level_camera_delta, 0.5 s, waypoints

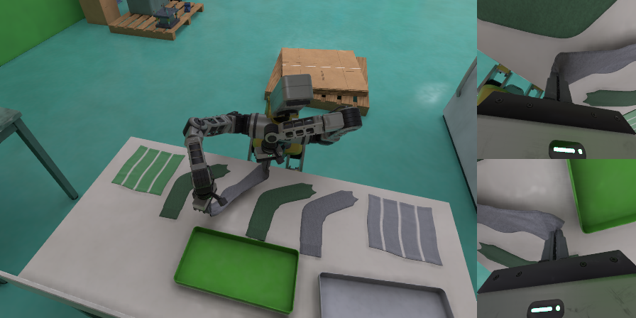R -125 927 579, 2 100 4, -35 5 -94, 2. L 117 926 793, -5 100 -1, -97 -5 -23, 2. Base. Camera 1822, 0 74 68, 100 0 0

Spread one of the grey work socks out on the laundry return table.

R500438500500500500499 L500439500500500500498 B500500500
